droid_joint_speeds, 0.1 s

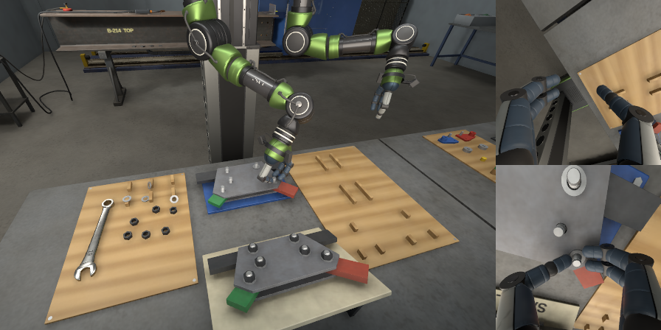R joints -38 17 59 -39 -87 -71, 481 5 37, 0 0 -100, -43 90 0, 15, tips 0 -17 130, 12 14 130, -12 16 131. L joints 52 -6 108 40 -97 101, 349 452 164, -1 0 -100, 83 -56 0, 55, tips 0 37 146, 12 -35 146, -12 -36 146. Torso joints 843. Base. Camera 969 -243 537, -74 24 -63, 28 96 4

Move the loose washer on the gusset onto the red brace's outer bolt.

[0.00, 0.00, 0.00, 0.00, 0.00, 0.00, 0.76, 0.000, -0.026, 0.000, 0.000, 0.033, 0.000, 0.000, 0.023, 0.000, 0.00, 0.00, 0.00, 0.00, 0.00, 0.00, 0.56, 0.000, 0.000, 0.000, 0.000, 0.000, 0.000, 0.000, 0.000, 0.000, 0.000, 0.000, 0.000, 0.00]
